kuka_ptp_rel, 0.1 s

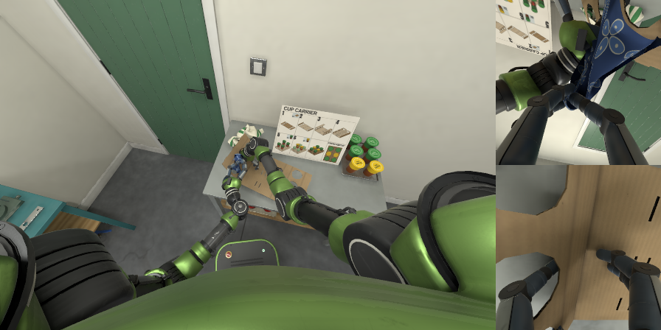R joints -12 23 60 32 -66 113, 603 -64 798, -2 -8 -100, -35 -93 8, 59, tips 0 -34 144, 12 34 144, -12 50 145. L joints -46 -11 93 -91 -65 20, 520 -3 988, 93 -34 11, 36 91 -19, 0, tips 0 -5 142, 12 -13 151, -12 -24 145. Torso joints 695. Base. Head -6 60. Camera 97 -6 1684, 50 -5 -87, -10 -99 0

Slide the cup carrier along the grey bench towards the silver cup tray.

R: PTP_REL {A1 0.01, A2 0.05, A3 -0.10, A4 0.02, A5 0.02, A6 -0.03}
R: GRIP(90.9)
R: SET_thumb({thumb_x 0.0, thumb_y -3.6, thumb_z 0.2})
R: SET_index({index_x 0.0, index_y 3.2, index_z -0.1})
L: PTP_REL {A1 -0.93, A2 0.12, A3 0.03, A4 0.19, A5 -0.92, A6 -0.19}
